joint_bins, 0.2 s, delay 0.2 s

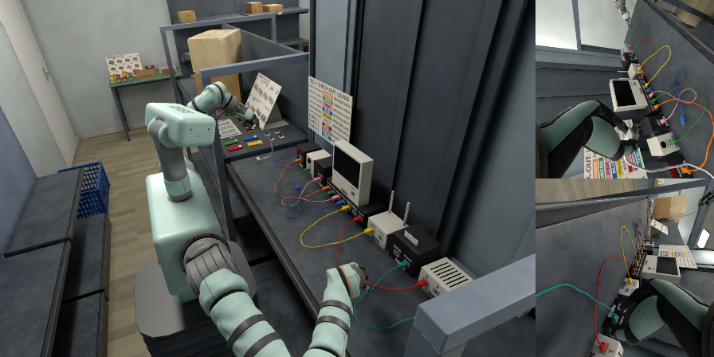R joints 18 80 -25 129 67 -42 -21, 436 -268 114, 68 -17 -72, 24 97 0, 14, tips 13 21 104, 13 59 105, 6 37 62. L joints -20 91 58 117 128 -86 -18, 357 428 356, 51 34 -79, -54 84 1, 3, tips 13 -29 104, 13 -52 105, 6 -38 53. Torso joints 387. Base. Camera -13 -774 882, 27 80 -53, 93 -36 -7

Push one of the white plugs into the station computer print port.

128 128 128 128 128 128 128 45 128 128 128 128 128 128 128 128 128 135 148 131 111 140 123 129 0 128 128 128 128 128 128 128 128 128 128 128 128 128
